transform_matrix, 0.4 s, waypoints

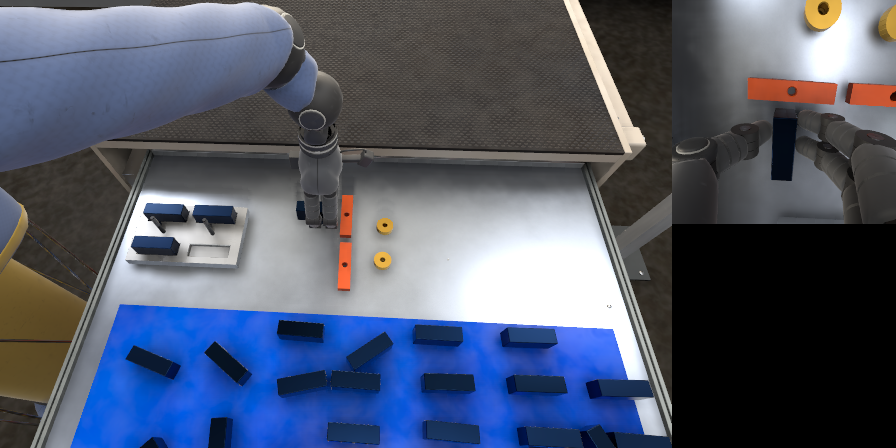R 729 297 36, 1 1 -100, 14 -99 -1, 24, tips 0 -23 176, 15 23 178, -15 23 178. Base. Camera 848 -98 670, -12 49 -86, 98 20 -3
matrix: 0.989 0.145 0.005 0.729 0.145 -0.989 0.007 0.297 0.006 -0.006 -1.000 0.036; gripper: 0.024; thumb: 0.000 -0.023 0.176; index: 0.015 0.023 0.178; middle: -0.015 0.023 0.178
base: 0.000 0.000 0.000

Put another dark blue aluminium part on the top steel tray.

matrix: 0.989 0.145 0.006 0.729 0.145 -0.989 0.007 0.297 0.007 -0.006 -1.000 0.035; gripper: 0.031; thumb: 0.000 -0.028 0.176; index: 0.015 0.026 0.178; middle: -0.015 0.026 0.178
